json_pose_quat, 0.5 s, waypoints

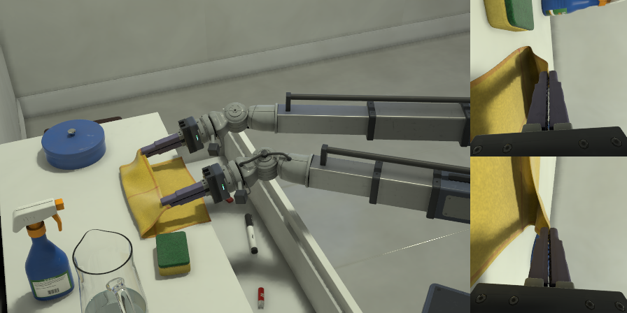R 974 281 221, 70 69 -19, 14 14 98, 2. L 831 426 222, 70 68 -19, 14 13 98, 2. Camera 223 1296 1124, 36 -72 -60, -90 -43 -3
{"right": {"position": [0.974, 0.281, 0.221], "rotation": [0.247, 0.298, 0.713, 0.585], "gripper": 0.002}, "left": {"position": [0.831, 0.426, 0.222], "rotation": [0.247, 0.301, 0.711, 0.585], "gripper": 0.002}}

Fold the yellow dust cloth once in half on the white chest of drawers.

{"right": {"position": [0.969, 0.276, 0.219], "rotation": [0.243, 0.301, 0.715, 0.582], "gripper": 0.000}, "left": {"position": [0.826, 0.422, 0.220], "rotation": [0.244, 0.299, 0.717, 0.581], "gripper": 0.001}}
